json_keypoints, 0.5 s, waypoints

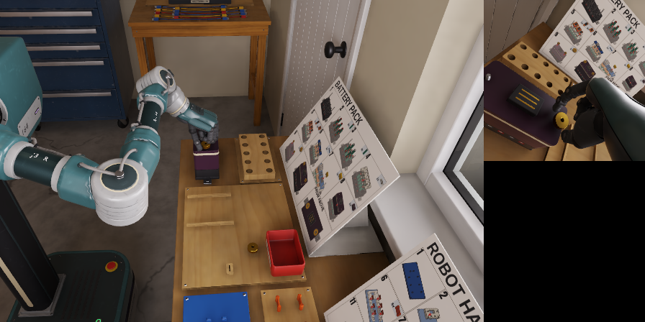R 523 67 120, 3 -1 -100, 100 4 3, 7, tips -1 32 124, 31 63 125, 7 45 69, -10 41 62, -21 41 56. Camera 563 -749 758, 6 75 -65, 100 -6 2
{"arm": {"points": [519.4, 68.3, 239.9, 508.8, 66.9, 119.6, 536.2, 67.9, 120.3], "thumb": [-0.8, 31.8, 123.9], "index": [30.6, 63.3, 125.4], "middle": [6.9, 45.1, 69.2], "ring": [-10.2, 41.4, 62.2], "little": [-21.1, 40.7, 56.1]}}

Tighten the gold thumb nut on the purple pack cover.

{"arm": {"points": [519.4, 68.0, 240.0, 512.6, 66.7, 119.7, 532.6, 67.4, 120.3], "thumb": [9.5, 41.9, 123.0], "index": [23.3, 53.1, 123.1], "middle": [6.9, 45.1, 68.3], "ring": [-10.2, 41.4, 62.4], "little": [-21.6, 40.7, 55.2]}}
